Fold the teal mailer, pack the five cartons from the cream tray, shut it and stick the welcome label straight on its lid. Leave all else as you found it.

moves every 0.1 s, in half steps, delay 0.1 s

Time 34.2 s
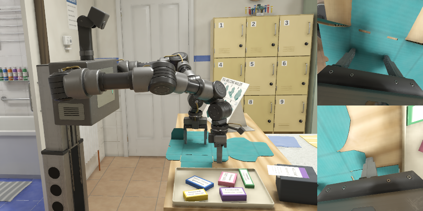C511 R561616524500600500486500401000e505526507 L544615582500600500599500486083e530520635

R503488507514500498500
R504484509523500496500
R504480509533500496500
R504476514541498495500
R505474520548498494500
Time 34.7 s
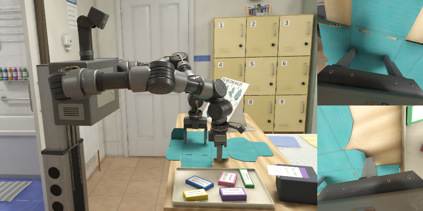C511 R562613524502599514485514402000e503524497 L544615582500600500599500486083e530520635

R506474528552498494500
R509476540550500493500
R510478552543500494500
R511486568529500496500
R513500578515498500500
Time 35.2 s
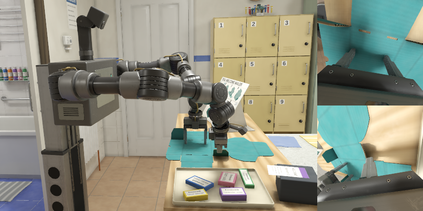C511 R563605530508586551488552415000e498529480 L544615582500600501599500486083e530520635

R514524584
R518528580503500501500
R516530559 L499518498
R513530543
R507526530
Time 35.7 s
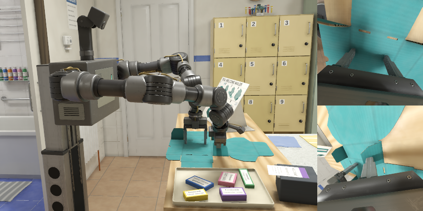C511 R566608549508582557489557419000e501534489 L544615582500600500599500486083e530520635

R504520523
R504514514
hold
hold
L499518498
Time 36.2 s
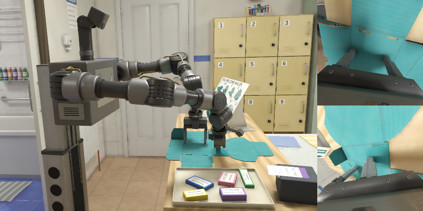C511 R566612554508582557489557419000e503537494 L544615582500600500599500486083e530520635

hold
hold
L500518500
R505504498
hold
R506504499 L500518500500500500500
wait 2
